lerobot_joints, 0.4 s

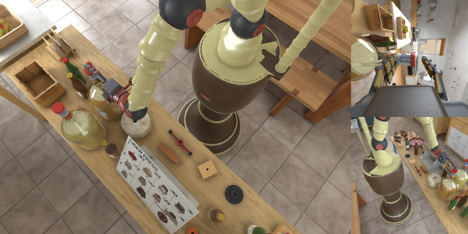R joints 12 19 57 81 -97 76 67, 525 -378 371, 0 -98 -18, 0 -18 98, 77. Torso joints 375. Base. Camera 669 226 1191, -27 -25 -93, -68 74 0
{"j1.pos": 12.2, "j2.pos": 19.0, "j3.pos": 57.3, "j4.pos": 80.8, "j5.pos": -97.5, "j6.pos": 75.6, "j7.pos": 67.3, "grip.pos": 58, "t1.pos": 374.7, "forward.pos": 0.0, "left.pos": 0.0, "turn_left.pos": 0.0}

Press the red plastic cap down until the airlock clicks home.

{"j1.pos": 12.1, "j2.pos": 18.8, "j3.pos": 57.3, "j4.pos": 81.0, "j5.pos": -97.4, "j6.pos": 75.7, "j7.pos": 67.3, "grip.pos": 57, "t1.pos": 374.8, "forward.pos": 0.1, "left.pos": -0.1, "turn_left.pos": 0.0}
